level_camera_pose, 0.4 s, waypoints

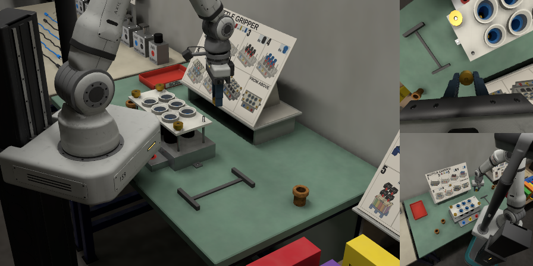R 55 706 1426, 1 100 0, -20 0 98, 28. Base. Camera 1731, 0 50 87, 100 -1 0
R514676607501600500480500598028 B500500500

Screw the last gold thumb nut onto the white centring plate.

R504678610500600500454500589000
